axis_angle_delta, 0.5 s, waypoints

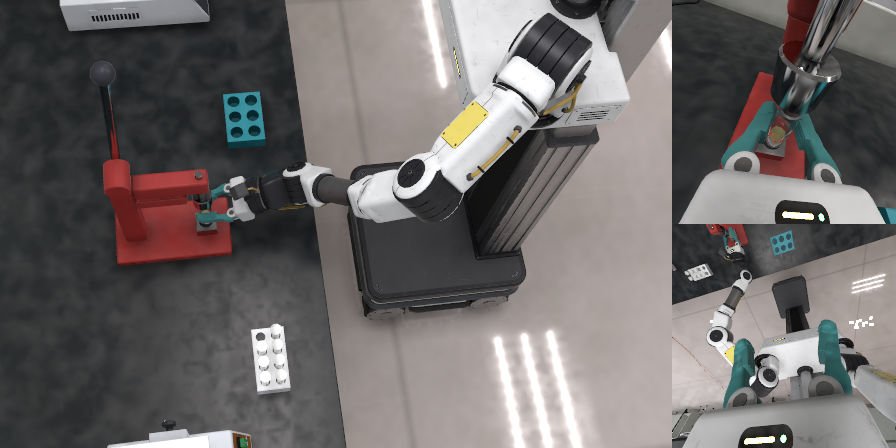R 403 -3 697, 0 0 -100, 0 -100 0, 72. L 616 199 97, 95 3 -31, 3 -100 0, 16. Camera 570 867 1612, -12 -37 -92, -99 14 7

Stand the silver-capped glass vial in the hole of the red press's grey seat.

right position: 0.0 0.0 0.0; rotation: 0.46 -0.88 0.06 0.1
left position: 0.0 0.1 -2.5; rotation: -0.12 0.62 0.78 0.1; gripper: 0.0
